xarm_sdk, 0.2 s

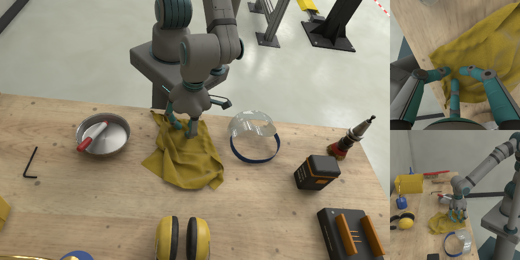R 257 344 19, -1 2 -100, 100 3 -1, 25, tips 0 -22 179, 20 11 178, -19 11 178. Camera 666 662 654, -52 -36 -78, -70 70 15
arm.set_servo_cartesian([256.7, 344.5, 19.1, -179.3, -1.0, 91.8])
arm.set_gripper_position(115)
arm.move_thumb(0.0, -22.4, 178.7)
arm.move_index(19.7, 11.3, 178.4)
arm.move_middle(-19.0, 10.8, 178.5)

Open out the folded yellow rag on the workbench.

arm.set_servo_cartesian([256.8, 344.5, 18.6, -179.4, -1.0, 91.8])
arm.set_gripper_position(144)
arm.move_thumb(0.0, -26.4, 178.7)
arm.move_index(21.7, 12.3, 178.4)
arm.move_middle(-22.0, 12.8, 178.5)
